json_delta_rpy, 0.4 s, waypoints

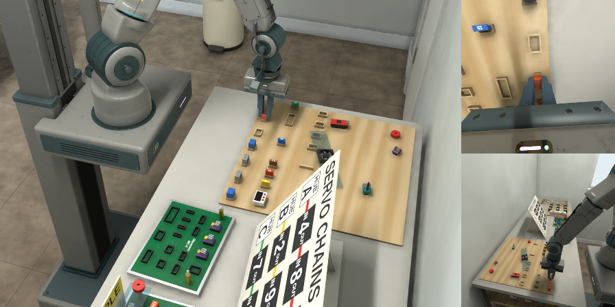R 401 152 880, 0 0 -100, -100 2 0, 11. Base. Camera 652 -1046 1835, -21 71 -67, 96 28 0

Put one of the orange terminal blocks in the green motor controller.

{"arm": {"position": {"x": -0.8, "y": -10.8, "z": 34.4}, "grip": 0.00}}
